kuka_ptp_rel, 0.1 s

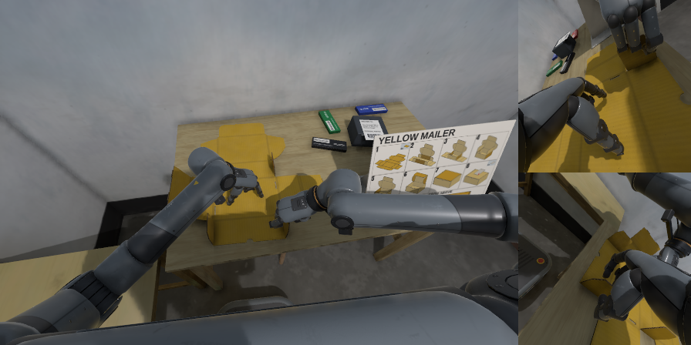R joints 30 76 -71 134 62 -32 -29, 367 -118 53, 14 1 -99, 0 100 1, 19, tips 17 22 108, 26 71 109, 6 43 75, -13 41 67. L joints 18 22 -41 105 41 -73 -23, 473 3 40, -3 8 -100, -31 95 8, 64, tips 17 9 123, 28 -101 125, 6 -44 75, -13 -40 67. Torso joints 698. Base. Head -6 54. Camera 122 -7 663, 58 -6 -81, -10 -99 0

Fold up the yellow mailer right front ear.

R: GRIP(19.4)
L: PTP_REL {A1 -0.05, A2 -0.02, A3 -0.06, A4 0.09, A5 -0.09, A6 -0.02, A7 0.08}
L: GRIP(64.5)
